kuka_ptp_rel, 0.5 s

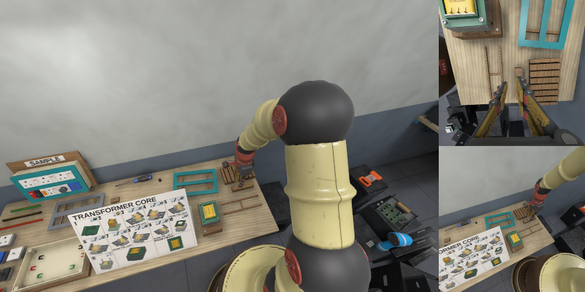R joints 4 9 28 112 1 31 83, 479 -31 885, -1 1 -100, 100 3 -1, 22. Torso joints 192. Base. Camera 53 174 1681, 64 -15 -75, -22 -97 0

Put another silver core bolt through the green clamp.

PTP_REL {A1 2.38, A2 5.56, A3 1.73, A4 -3.97, A5 0.04, A6 -3.36, A7 -2.42}
